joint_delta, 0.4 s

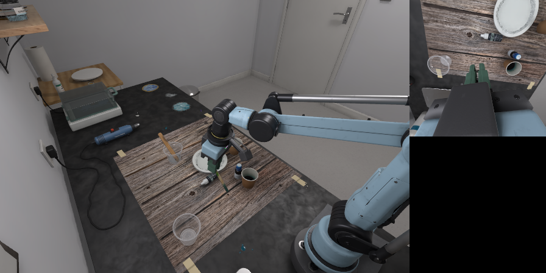R joints -20 -2 105 -1 82 0, 340 118 180, 13 4 -99, 33 -94 1, 9. Camera 6 388 657, 63 -45 -64, -60 -80 -2

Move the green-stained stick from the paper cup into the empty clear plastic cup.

R337592508483502665497
